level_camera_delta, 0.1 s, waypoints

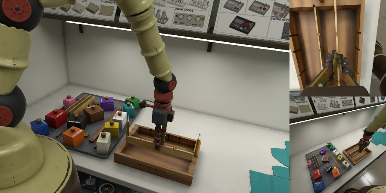R 92 592 754, 0 100 0, -34 0 -94, 3. Base. Camera 1545, 3 45 89, 100 -6 0

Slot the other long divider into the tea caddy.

R499502500500500500497 B500500500
